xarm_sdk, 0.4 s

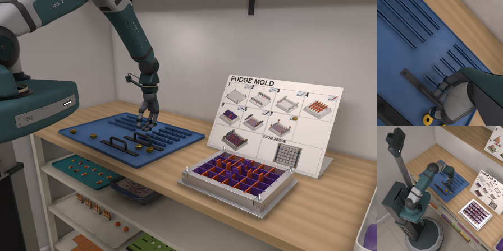R 194 493 927, -27 -54 -80, 35 72 -60, 22, tips 15 28 124, 24 65 125, 6 66 125. Base. Camera 622 -537 1309, -22 92 -33, 97 23 0
arm.set_servo_cartesian([194.3, 493.1, 926.9, -143.0, 0.0, 153.9])
arm.set_gripper_position(197)
arm.move_thumb(14.7, 28.3, 124.0)
arm.move_index(23.8, 65.4, 125.0)
arm.move_middle(6.3, 65.6, 125.1)
base.move(0.0, 0.0, 0.0)

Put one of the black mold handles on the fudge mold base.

arm.set_servo_cartesian([194.2, 492.9, 898.7, -143.1, 0.0, 153.9])
arm.set_gripper_position(190)
arm.move_thumb(14.7, 30.2, 124.0)
arm.move_index(23.8, 63.5, 125.0)
arm.move_middle(6.3, 63.2, 125.1)
